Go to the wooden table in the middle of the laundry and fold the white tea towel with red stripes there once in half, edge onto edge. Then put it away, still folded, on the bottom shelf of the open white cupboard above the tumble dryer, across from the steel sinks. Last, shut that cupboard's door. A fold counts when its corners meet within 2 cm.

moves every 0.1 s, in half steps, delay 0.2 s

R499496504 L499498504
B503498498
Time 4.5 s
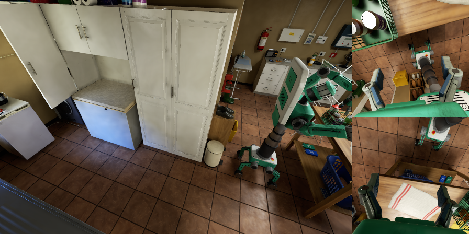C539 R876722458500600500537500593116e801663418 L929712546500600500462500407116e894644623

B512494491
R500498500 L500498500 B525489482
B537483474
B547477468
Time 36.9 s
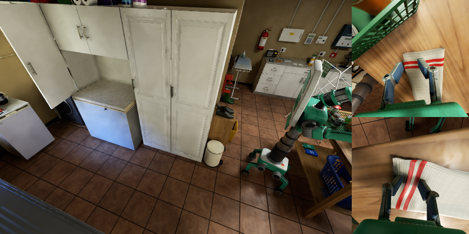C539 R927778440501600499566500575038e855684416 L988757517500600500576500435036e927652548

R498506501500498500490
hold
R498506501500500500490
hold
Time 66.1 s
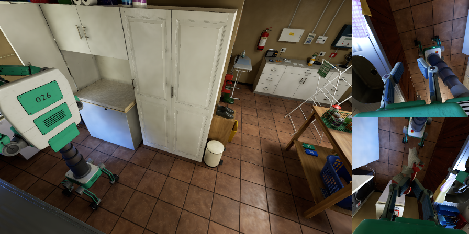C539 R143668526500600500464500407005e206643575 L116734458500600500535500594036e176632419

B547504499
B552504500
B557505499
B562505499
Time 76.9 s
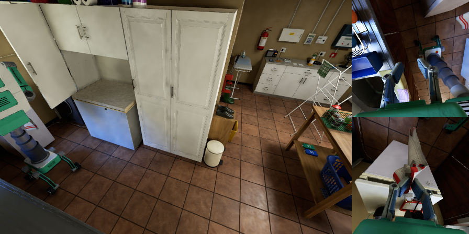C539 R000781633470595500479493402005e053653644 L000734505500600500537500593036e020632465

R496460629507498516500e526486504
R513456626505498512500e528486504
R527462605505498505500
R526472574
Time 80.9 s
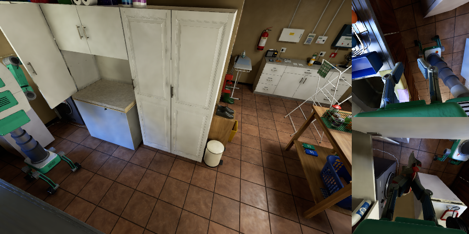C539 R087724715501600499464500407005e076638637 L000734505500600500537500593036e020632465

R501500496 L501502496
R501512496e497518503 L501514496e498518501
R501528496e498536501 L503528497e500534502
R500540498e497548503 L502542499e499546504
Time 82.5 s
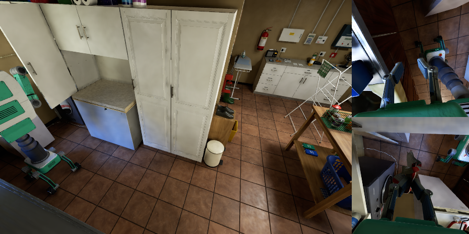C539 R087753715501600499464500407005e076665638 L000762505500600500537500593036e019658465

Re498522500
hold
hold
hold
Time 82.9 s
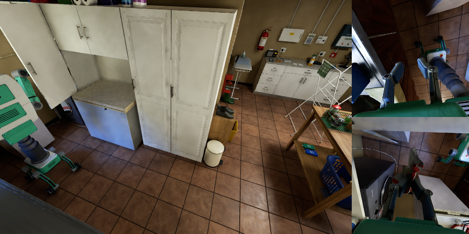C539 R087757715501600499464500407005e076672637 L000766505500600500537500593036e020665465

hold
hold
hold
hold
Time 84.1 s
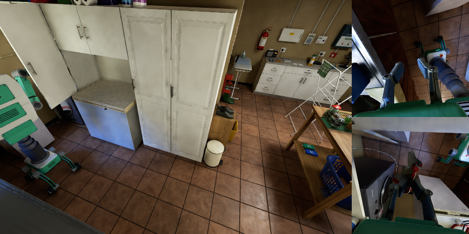C539 R087757715501600499464500407005e076672637 L000766505500600500537500593036e020665465

B518501501
B531502501
L494502499 B544503501
B554503501
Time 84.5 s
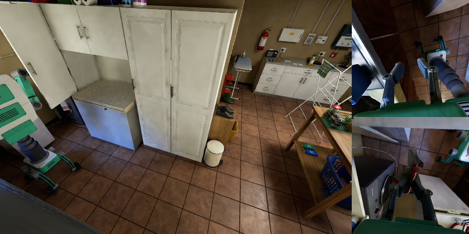C539 R083757717500600499464500407005e073672638 L000766506500600500537500593036e017665466

B561504502
B565504502
B565504502
B563504502
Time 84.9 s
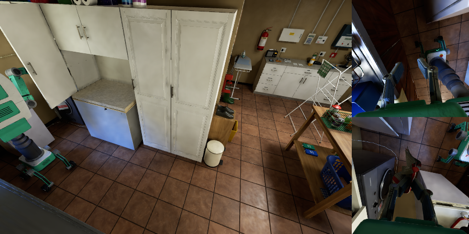C539 R060757724501600499465500406005e052672644 L000767513500600500536500593036e000665472

B556504502
B547503501
B535502501
B522501501
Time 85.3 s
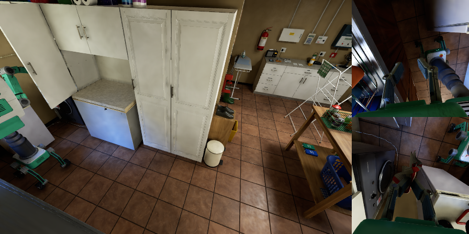C539 R035757731501600499465500406005e027672652 L000767520500600500536500593036e000665479

hold
hold
hold
hold
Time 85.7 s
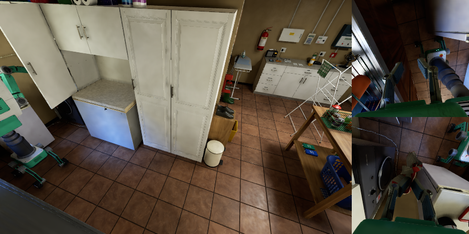C539 R027757734501600499465500406005e017672655 L000767522500600500536500593036e000665482

hold
hold
hold
hold
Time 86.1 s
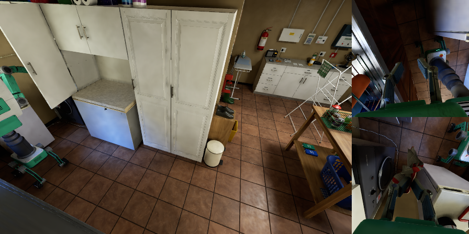C539 R028757734501600499465500406005e018672655 L000767522500600500536500593036e000665482

hold
hold
R515502514504500499500e490510516
R531508534507500497500e484520531
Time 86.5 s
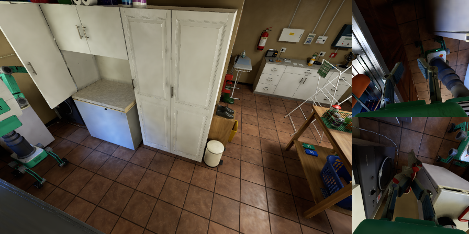C539 R028757733501600499465500406005e018672655 L000767522500600500536500593036e000665482

R547514552511500496500e498524545
R557518565514500495500
R562518568515502495500
R562518568515502495500
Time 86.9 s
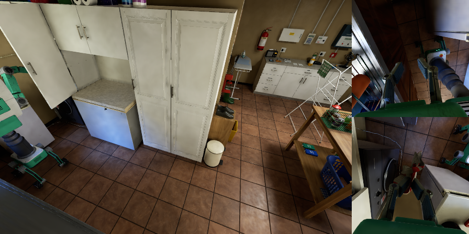C539 R034760742503600504466505406005e016674660 L000767522500600500536500593036e000665482

R560518568515500495500
R560518568515500495500
R560518570515500495500e525532549
R558516569518500494500
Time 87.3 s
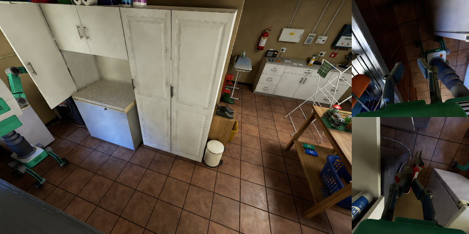C539 R047764757506599514465515407005e023679671 L000767522500600500536500593036e000665482

R553514570518500494500
R551512570518500494500
R545508570520500492500
R539506571520500492500
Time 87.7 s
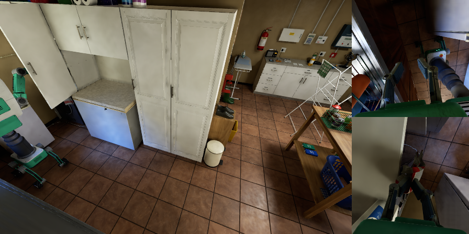C539 R058769772509597524466526409005e029686681 L000767522500600500536500593036e000665482

R535504570520500492500
R535504570520500492500
R534504572522500493500
R532504571522500493500
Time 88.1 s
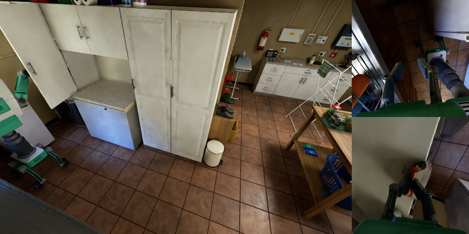C539 R066771787514592536468539414005e034693689 L000767522500600500536500593036e000665482

R534504572520500492500
R534504572520500492500e516562539
R535504570522500493500
R533502567522500493500
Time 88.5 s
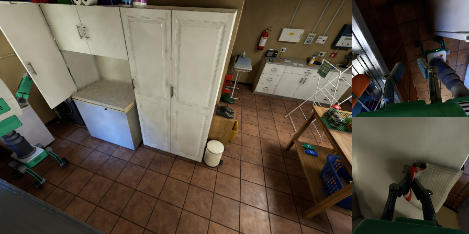C539 R073773802518586548470551419005e039703696 L000767522500600500536500593036e000665482

R527502558518500494500
R521500542514500495500
R511496521
R505494505504500499500
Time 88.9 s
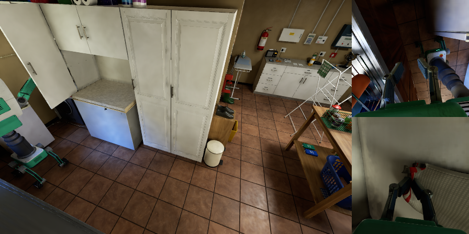C539 R079775816522579558472562427005e043715703 L000767522500600500536500593036e000665482

R500494498
R499496496502500500500
hold
hold
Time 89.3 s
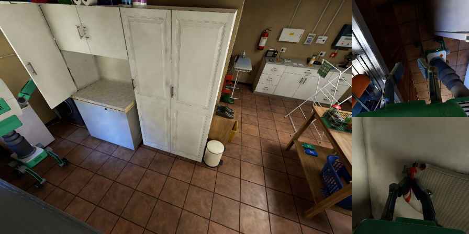C539 R080775818523577560473564428005e045718704 L000767522500600500536500593036e000665482

hold
B500497500
B500489500
B500476500
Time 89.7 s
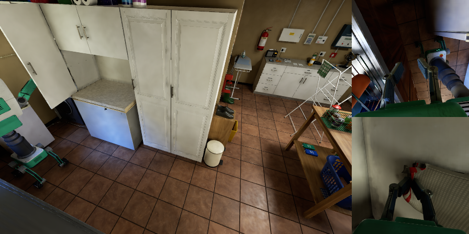C539 R080775818523577560473564428005e045718704 L000767522500600500536500593036e000665482

B501462500
B501451501
B501443501
B500437500
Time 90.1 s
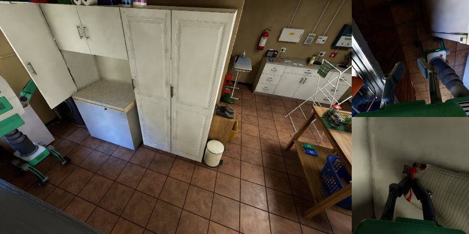C539 R083772826523576561473565429005e048719712 L000767530501600501535499593036e000665490

B501434500
B501433500
B501436500
B500440500
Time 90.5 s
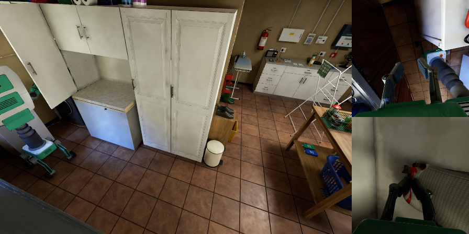C539 R092775853522577560473564428005e057720737 L000766557500600500535500594036e000665514

B501447501
B501456501
B501467500
B500480500
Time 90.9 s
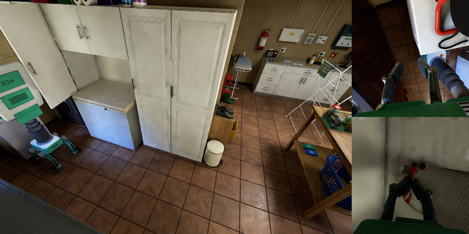C539 R100776876522577560473564428005e064718760 L000766580500600500535500594036e000665537

hold
hold
hold
hold
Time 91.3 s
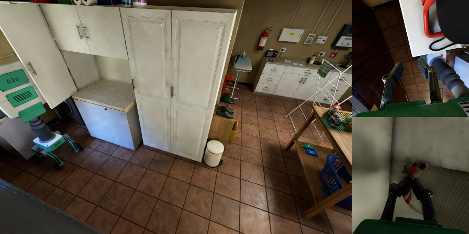C539 R102775883522577560473564428005e067716768 L000766586500600500535500594036e000665545

hold
hold
hold
hold
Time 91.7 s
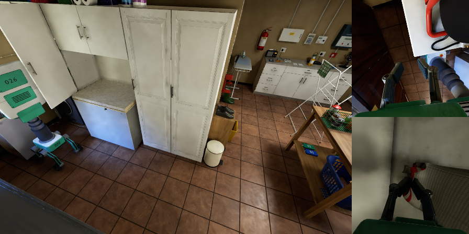C539 R102774882523576560473565429005e067717768 L000767585500600500535500594036e000665545

hold
hold
R503504497 B500500500
R504514499
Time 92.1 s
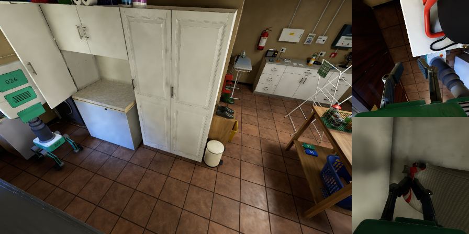C539 R102775882522577560473564428005e067718769 L000767586500600500535500594036e000665546

R504520501
R501516502500500500525
R502508500
R504498501500500500530
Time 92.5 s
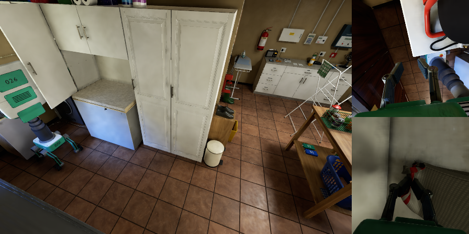C539 R102778883522577560473564428005e068720769 L000767586500600500535500594036e000665546

R503488503
R503482503
R503466503
R502452500
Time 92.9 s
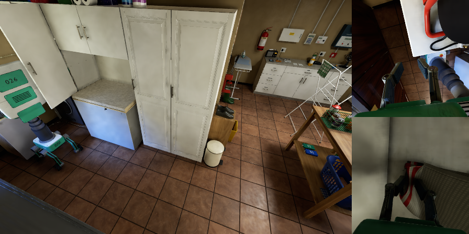C539 R103778884523577560473564428033e069722770 L000767586500600500535500594036e000665546

R499444494
R497448485
R497466485
hold
